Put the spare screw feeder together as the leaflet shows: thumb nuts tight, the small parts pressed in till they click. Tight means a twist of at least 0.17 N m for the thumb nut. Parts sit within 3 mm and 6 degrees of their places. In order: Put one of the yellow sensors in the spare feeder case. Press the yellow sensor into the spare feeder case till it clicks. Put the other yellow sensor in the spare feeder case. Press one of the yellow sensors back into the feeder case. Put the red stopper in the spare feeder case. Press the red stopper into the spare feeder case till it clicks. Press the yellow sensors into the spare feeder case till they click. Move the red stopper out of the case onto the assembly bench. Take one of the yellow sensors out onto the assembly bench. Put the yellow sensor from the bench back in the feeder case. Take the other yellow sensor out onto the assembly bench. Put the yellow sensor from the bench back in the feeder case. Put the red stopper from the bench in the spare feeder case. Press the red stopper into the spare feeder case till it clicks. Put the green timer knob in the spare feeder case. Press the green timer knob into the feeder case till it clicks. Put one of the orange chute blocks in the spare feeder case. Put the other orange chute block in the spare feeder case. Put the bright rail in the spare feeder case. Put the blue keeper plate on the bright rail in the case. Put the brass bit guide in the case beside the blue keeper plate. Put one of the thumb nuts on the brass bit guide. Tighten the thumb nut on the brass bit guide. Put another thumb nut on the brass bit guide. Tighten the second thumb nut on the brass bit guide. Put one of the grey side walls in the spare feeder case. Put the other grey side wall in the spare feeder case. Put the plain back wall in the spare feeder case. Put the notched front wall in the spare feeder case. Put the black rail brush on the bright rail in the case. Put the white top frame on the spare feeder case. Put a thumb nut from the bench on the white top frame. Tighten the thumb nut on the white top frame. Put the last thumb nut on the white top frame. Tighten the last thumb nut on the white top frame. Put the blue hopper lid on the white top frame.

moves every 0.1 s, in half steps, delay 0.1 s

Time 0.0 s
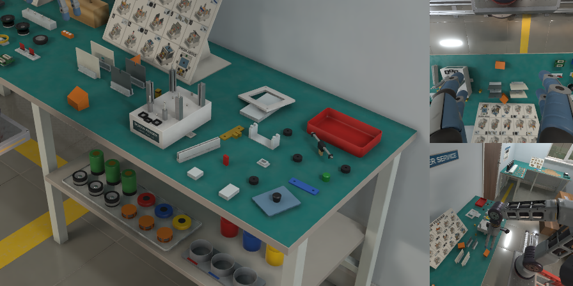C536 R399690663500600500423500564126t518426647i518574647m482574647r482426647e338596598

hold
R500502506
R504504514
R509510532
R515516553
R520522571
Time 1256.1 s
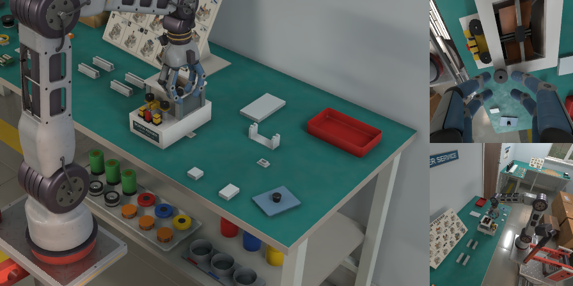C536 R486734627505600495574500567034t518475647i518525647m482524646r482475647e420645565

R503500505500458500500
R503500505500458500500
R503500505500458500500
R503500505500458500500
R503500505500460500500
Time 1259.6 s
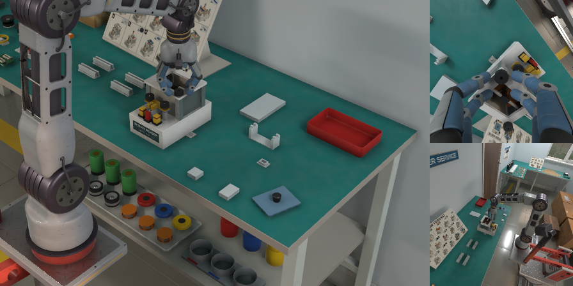C536 R482734635499600507401500485034t518475647i518525647m482524646r482475647e420645565

R493500499500458500500
R493500499500460500500
R494500498500462500500
R497500497500470500500
R497500497500480500500
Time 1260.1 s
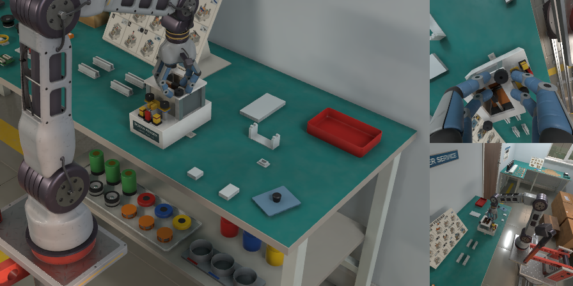C536 R481734635497600506411500454034t518475647i518525647m482524646r482475647e420645565

hold
hold
hold
Rt500504500i500496500m500497500r500504500
Rt500508500i500493500m500494500r500508500
Rt500510500i500490500m500490500r500510500
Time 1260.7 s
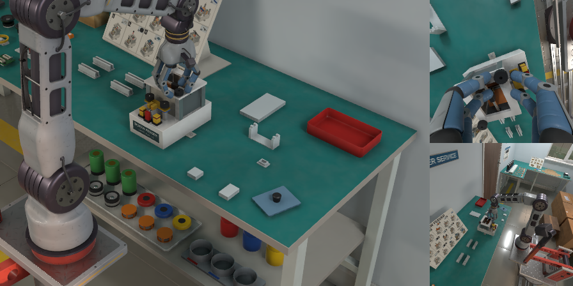C536 R480734634497600506413500450028t518478647i518522647m482522646r482479647e420645565

Rt500506500i500494500m500495500r500506500
Rt500500499i500499499m500495500r500505499
R500500500t500506498i500493498m500496499r500506498
Rt500515494i500480492m500484493r500517492
Rt500523490i500469485m500474486r500526486
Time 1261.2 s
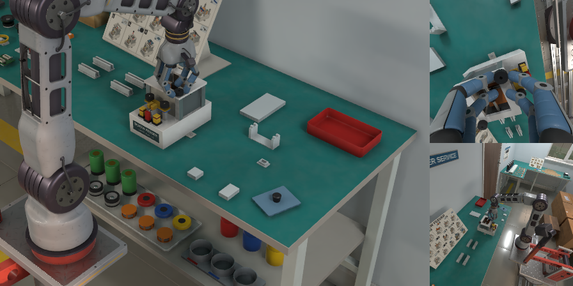C536 R480734634497600506413500450020t518482647i518518647m482511645r482491644e420645565

R500498500500502500500t500525488i500466482m500474485r500525485
R500498500500508500500m500480489r500520489
R501498501500518500500t500524489
R503498503500528500500
R506498502500536500500i500467483
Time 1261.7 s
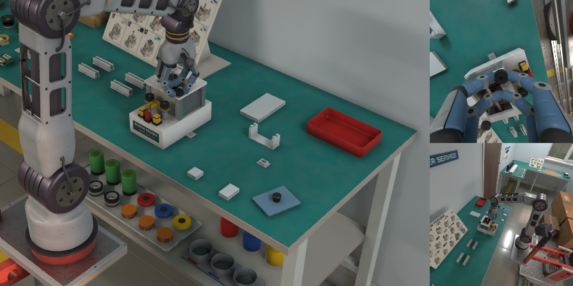C536 R481734635497600506408500460018t518483647i518517647m482506642r482496642e420645565

R504498501500540500500t500521490i500470485m500483491r500516491
R504498501500542500500t500514495i500479492m500492497r500507497
R504498501500542500500t500511496i500483494m500496499r500503499
R506500502500542500500t501513495i500482493m500494498r500505498
R506500500500542500500t501512496i500483494m500495498r500504499
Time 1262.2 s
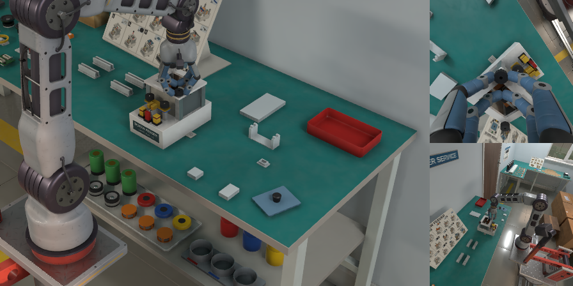C536 R482734635499600507400500495019t518482647i518517647m482507643r482495643e420645565

R506500500500542500500r500504498
R506500500500542500500
R506500500500542500500i500484494
R507500498500542500500
R507500498500542500500
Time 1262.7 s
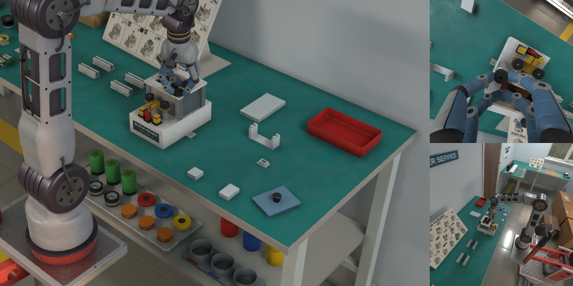C536 R484734635502600507405500531019t519482647i518518647m482507643r482495643e420645565

R505500497500542500500
R505500497500542500500
R504500498500542500500t500511496i500484494m500496498r500503499
R504500498499542501500
R505500497500542500500
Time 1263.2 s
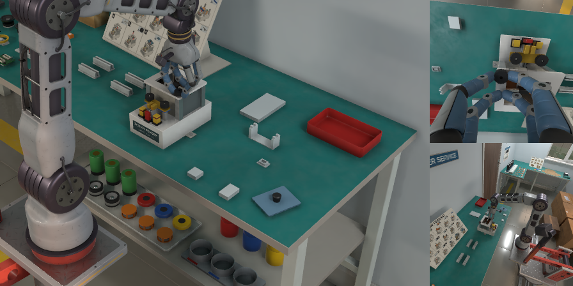C536 R485734634504600506422500563019t519482647i518518647m482507643r482495643e420645565

R504500496500542500500t500512495i500483494m500495498r500505498
R504500496500542500500t500511496i500485495m500497499r500503499
R504502496500542500500
R504500496500542500500
R502500494500542500500i500485494
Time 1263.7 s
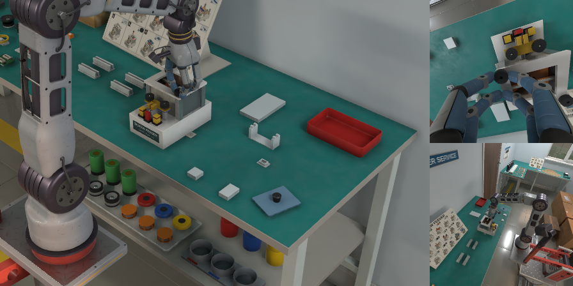C536 R486734633506600504450500586019t518483647i518518647m482508644r482495643e420645565

R502500494500542500500
R502498494500542500500
R501498496500542500500
R501500496500542500500
R501500493500542500500
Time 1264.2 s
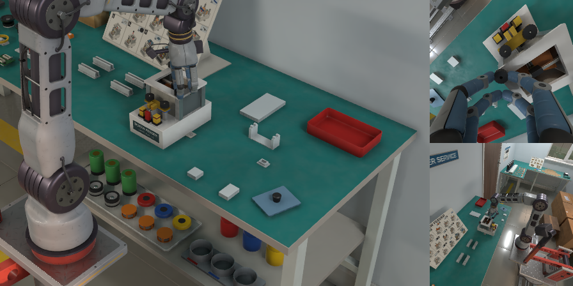C536 R487734632507600502484500599019t518482647i518518647m482508644r482495643e420645565

R501500493500542500500t500512495i501484494m500495498r500505498
R501500493500542500500i501485494m500496498r500503498
R500500494500542500500t500511496i501485494
R500500494500542500500i501484494r500503498
R498500493500542500500
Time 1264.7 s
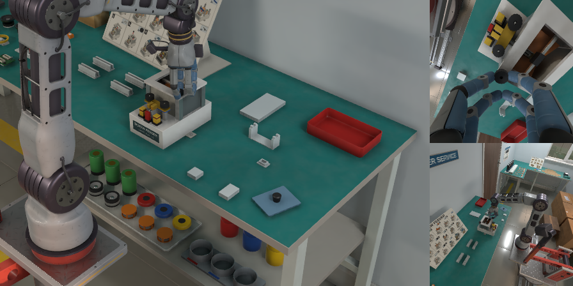C536 R487734630507600499520500598019t518483647i518518647m482507643r482494643e420645565

R498500493500542500500t500512496i501483494m500495498r500505498
R497500495500542500500
R500500494500542500500
R500500494500542500500
R498500493500542500500
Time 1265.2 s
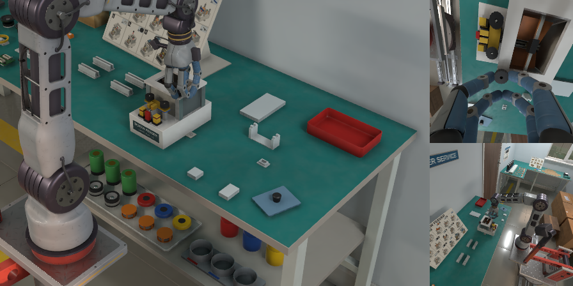C536 R486734628506600497554499584019t518483647i518518647m482507643r482495643e420645565

R497500495500542500500t500513494i501481492m500493497r500506497
R497500495500542500500t500515494i501478491m500491496r500509496
R496500496500542500500t500516493i501476490m500489495r500511495
R496500496500542500500t500519492i501472487m500486493r500514493
R496500496500542500500t500521490i501470485m500483491r500517491
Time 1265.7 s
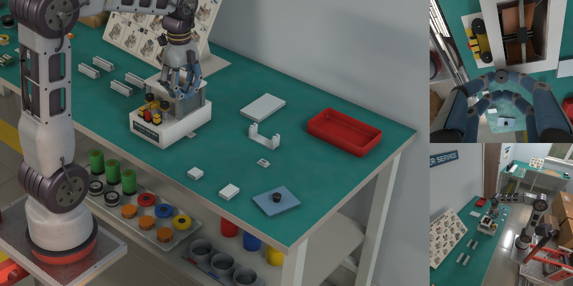C536 R485734627505600495581499559019t518483647i518518647m482507643r482496643e420645565

R497500495500542500500t500515494i501478491m500491496r500509496
R496500496500542500500t500512495i501482493m500495498r500505498
R496498496500542500500t500514494i501479491m500492496r500507496
R496500496500542500500t500516493i501476489m500489494r500510494
R496500496500542500500t500518492i501473488m500486493r500513493
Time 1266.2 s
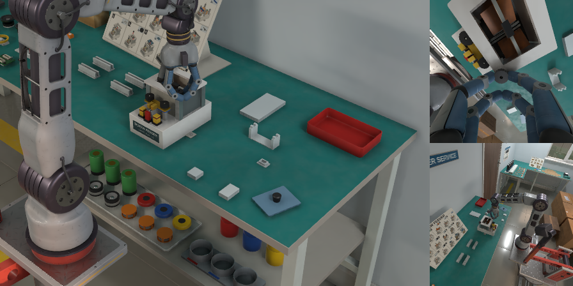C536 R484734626502600494596499527019t518483647i518517647m482507643r482495643e420645565

R496500499500542500500t500521490i501470485m500483491r500517491
R494500500500542500500t500523489i501468483m500481489r500519489
R494498500500542500500i501468483
R496498499500542500500i501468484
R496498499500542500500i501468484
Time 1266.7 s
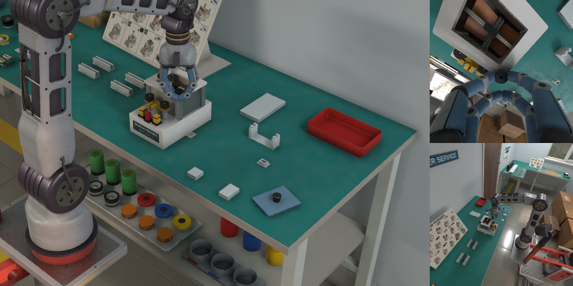C536 R482734626500600493600500491018t518483647i518517647m482506643r482496642e420645565

R494498500500542500500
R494498500500542500500
R494500500500542500500
R496500502500542500500
R496498502500542500500
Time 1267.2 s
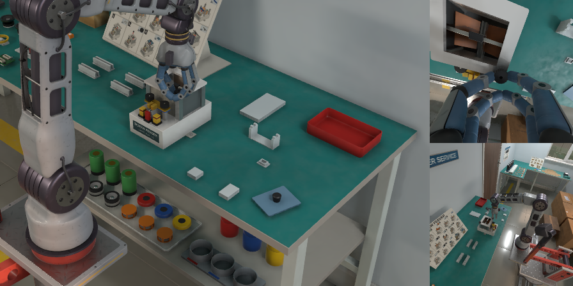C536 R481734627497600493590500456018t518483647i518517647m482506643r482496642e420645565

R496498502500542500500i501469484m500482490r500517490
R496498502500542500500
R496500502500544500500
R497500503501544499500
R497500503501542499500
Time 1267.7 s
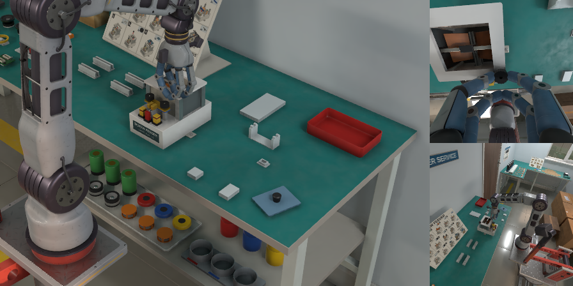C536 R479734628495600495568500426018t518483647i518517647m482506643r482496642e420645565

R497500503500542500500
R497498503500542500500
R499498504500542500500
R499498504500542500500
R499498504500542500500
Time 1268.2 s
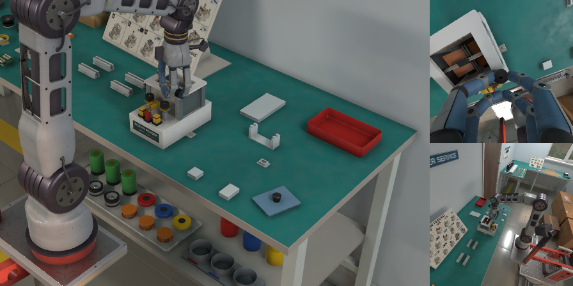C536 R479734629493600497537500407018t518483647i518517647m482506643r482496642e420645565

R499498504500542500500
R499498504500542500500
R500498506500544500500
R500500506499544499500
R500500506499542499500
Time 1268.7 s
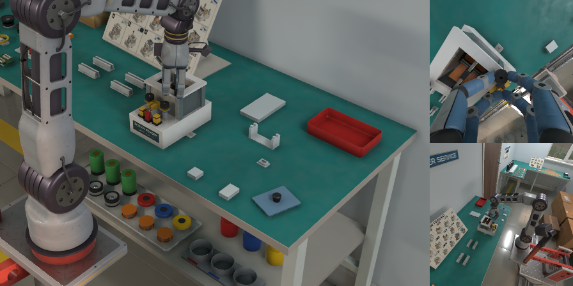C536 R478734631493600500501500400018t518483647i518517647m482506643r482496642e420645565

R502500504500540500500
R502500504500534500500
R501500501500524500500
R500500500500514500500
hold
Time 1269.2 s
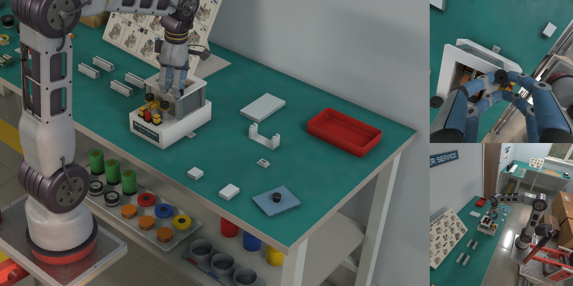C536 R478734632493600501476500403018t518483647i518517647m482506643r482496642e420645565

hold
Rt500518493i500476490m500486493r500514493
Rt500506498i500491497m500495498r500505498
Rt500499500i500500501m500501500r500499500
Ri500501500
hold
Rt500500499i500501499m500500499r500500499
Rt500498500i500503500m500502500r500498500
Rt501494499i500507499m500509501r500490501
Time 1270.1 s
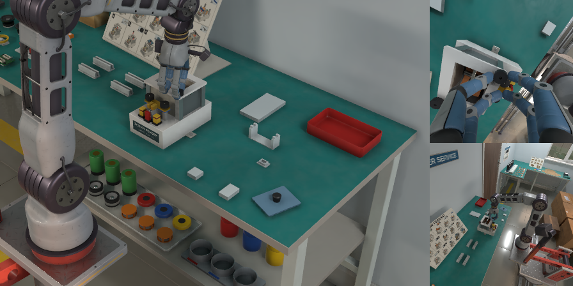C536 R478734632493600501476500403024t518479647i518519647m482509643r482494642e420645565

Rt501492499i500507500m500513503r500485503
Rt501496500i500504500m500512503r500485504
Rt500500501m500509502
Rt500502500r500494501
hold
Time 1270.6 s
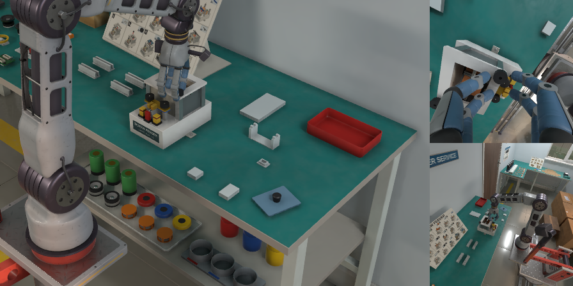C536 R478734632493600501476499403035t518474647i518525647m482523646r482477646e420645565

Rr500498500
hold
Rm500501500
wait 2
R500500500500496500500
R499500499500488500500
R500500497500476500500
R500500494500466500500
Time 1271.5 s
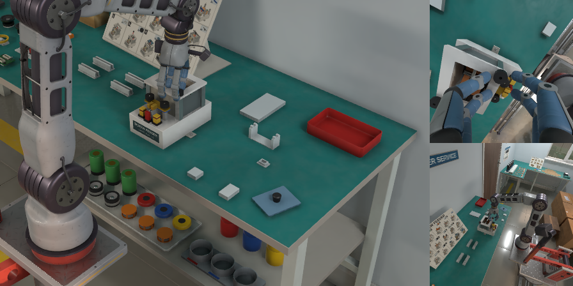C536 R478734631493600501481499402034t519475646i518525647m482525646r482475646e420645565

R500500494500462500500
R500500494501460499500
R501500496501458499500
R501500496500458500500
R501500496500458500500
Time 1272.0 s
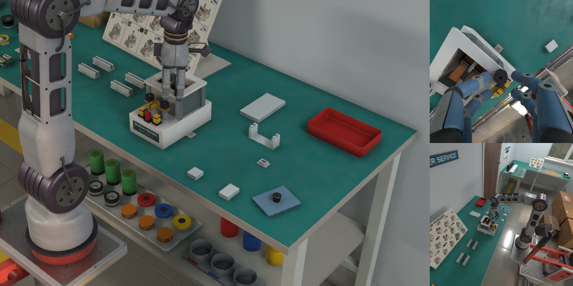C536 R478734630493600499515500401034t519475646i518525647m482525646r482475646e420645565

R502498494500458500500
R501498493500458500500
R502500494500458500500
R502500494500458500500
R505500494500458500500
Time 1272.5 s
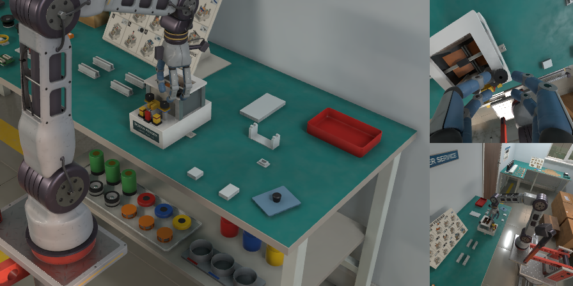C536 R479734629494600497549500413034t519475646i518525647m482525646r482475646e420645565

R505500494500458500500
R505500494500458500500
R504500496500458500500
R504500498500458500500
R504500498500458500500
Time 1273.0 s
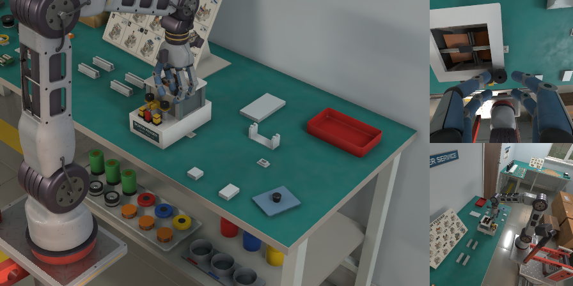C536 R480734627496600495577500436034t519475646i518525647m482525646r482475646e420645565

R505500497499458499500
R504500496499458499500
R505502497500458500500
R505500497500460500500
R505500497500460500500
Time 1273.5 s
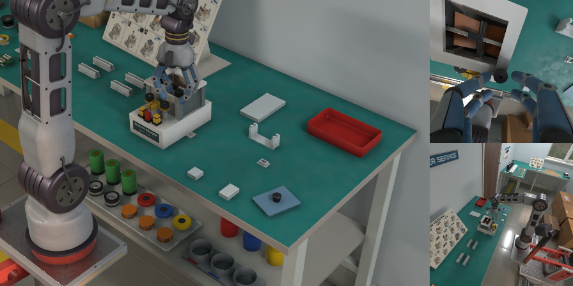C536 R481734626498600493595500468034t519475646i518525647m482525646r482475646e420645565

R504500498500458500500
R506500500500458500500
R506498500500458500500
R506498500500458500500
R507500501500458500500
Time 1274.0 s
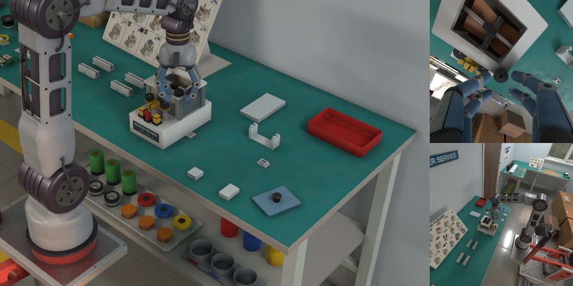C536 R483734626501600493600500504034t519475646i518525647m482525646r482475646e420645565

R506502502500458500500
R506502502500458500500
R506500502500458500500
R506500502500458500500
R504498504500458500500
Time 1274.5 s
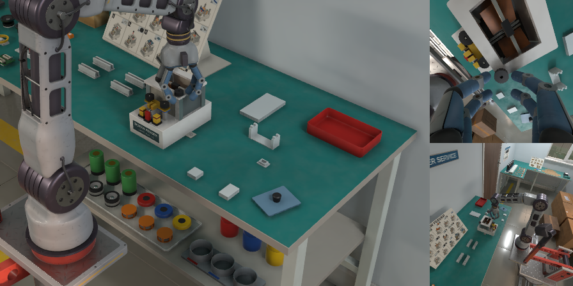C536 R484734627503600494592500540034t519475646i518525647m482525646r482475646e420645565

R504500504500458500500
R506500505500460500500
R504500504500460500500
R504500504500458500500
R504500504500458500500
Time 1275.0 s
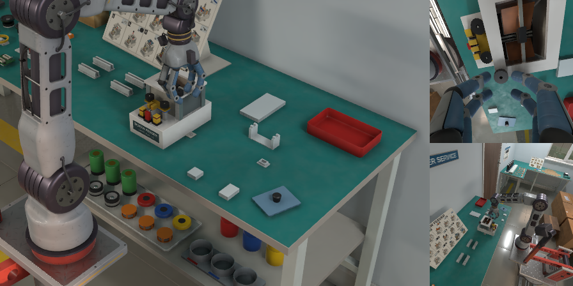C536 R486734628505600495572500569034t519475646i518525647m482525646r482475646e420645565

R504500504500458500500
R504500504500458500500
R502500504500458500500
R502500504500458500500
R500498506500458500500
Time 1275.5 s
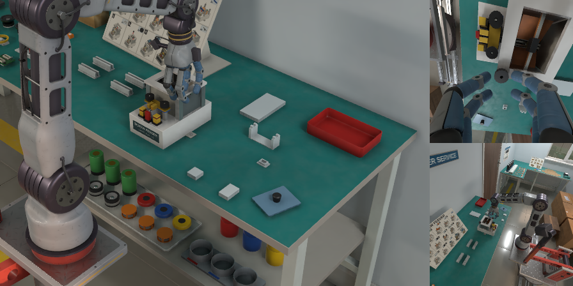C536 R486734629507600497542500591034t519475646i518525647m482525646r482475646e420645565

R502500507500458500500
R501500508500458500500
R502500507500458500500
R500500506500458500500
R500500506501458501500
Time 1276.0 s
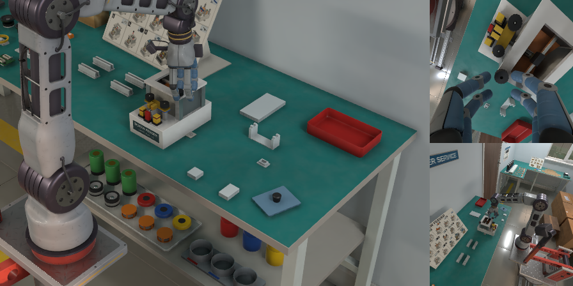C536 R487734630507600500507500600034t519475646i518525647m482525646r482475646e420645565

R499500507501460501500
R500500506500460500500
R499500507500458500500
R498500506500458500500
R498500506500458500500
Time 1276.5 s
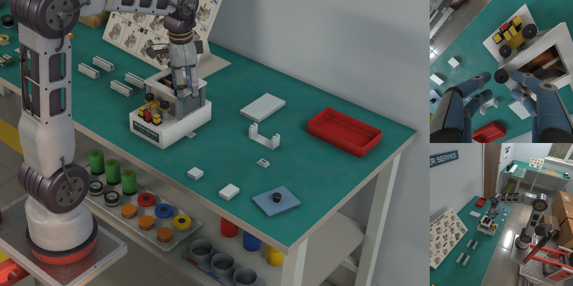C536 R487734632506600503471499596034t519475646i518525647m482525646r482475646e420645565

R496500504500458500500
R498500506500458500500
R496500504500458500500
R496500504500458500500
R495500506500458500500
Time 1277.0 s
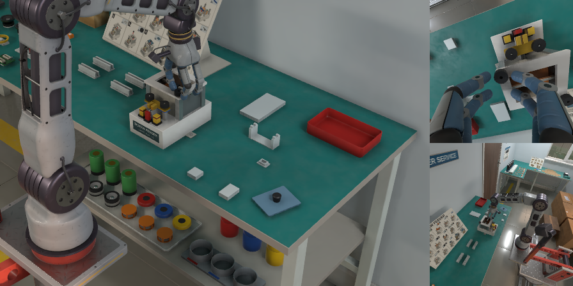C536 R486734633505600504438500579034t519475646i518525647m482525646r482475646e420645565

R495500506500458500500
R496500504500458500500
R496500502500458500500
R496500502500460500500
R496500502500458500500
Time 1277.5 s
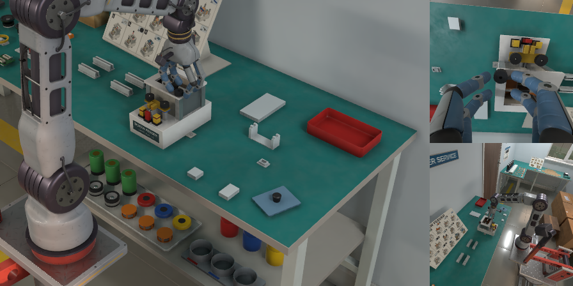C536 R485734634503600506414500551034t519475646i518525647m482525646r482475646e420645565

R495500503500458500500
R495500503500458500500
R493500502500458500500
R494500500500458500500
R493500499500458500500
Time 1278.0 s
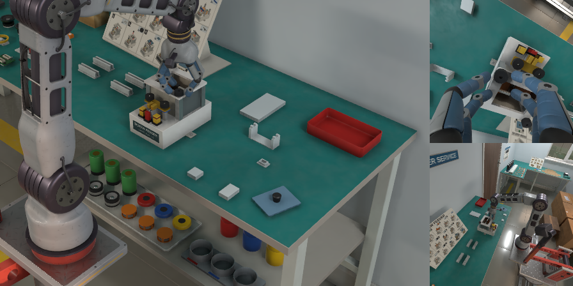C536 R483734635501600507402500517034t519475646i518525647m482525646r482475646e420645565

R494500500500458500500
R494500500500460500500
R496500499500460500500
R494500498500458500500
R494500498500458500500
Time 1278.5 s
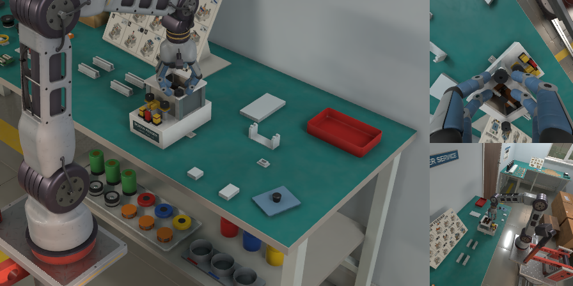C536 R482734635499600507402500482034t519475646i518525647m482525646r482475646e420645565

R493500499500460500500
R494500498500462500500
R497500497500470500500
R499500499500480500500
hold
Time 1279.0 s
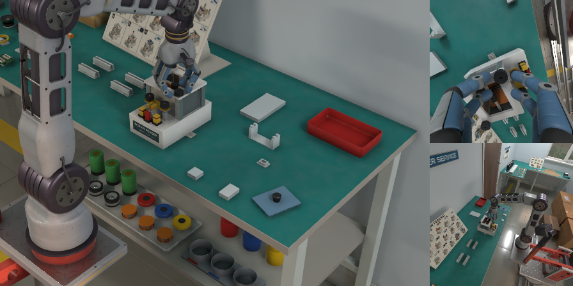C536 R480734634497600506412500452034t519475646i518525647m482525646r482475646e420645565

hold
hold
Rt500503500i500496500m500497500r500503500
Rt500507500i500493500m500494500r500507500
Rt500509500i500490500m500491500r500510500
Rt500505500i500495500m500490500r500505500
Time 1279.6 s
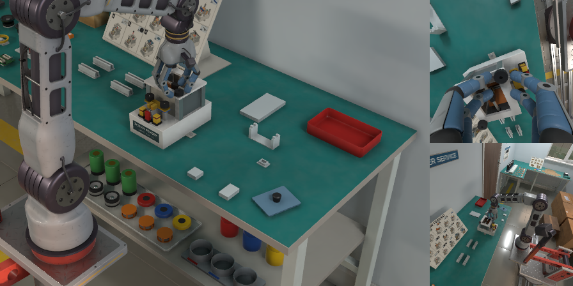C536 R480734634497600506413500450025t519480646i518521647m482521646r482479646e420645565

Rt500499500m500496500r500505500
Rt500501499i500498499r500501500
Rt500510497i500486495m500490496r500512496
Rt500519492i500474488m500478489r500522489
Rt500525489i500467483m500472484r500529484
